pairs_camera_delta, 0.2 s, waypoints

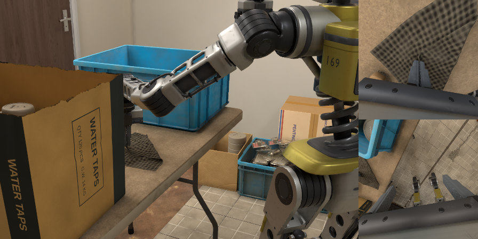R 259 -291 1439, 0 94 34, 95 -11 29, 110. L -181 77 1418, -1 94 35, 97 -8 23, 2. Camera 597, 0 -94 -34

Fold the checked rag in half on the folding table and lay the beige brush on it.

R: position x=+0 y=+0 z=+0 | L: position x=+28 y=-35 z=-4 rotation rx=-0.2 ry=-0.3 rz=-0.6 grip=-2
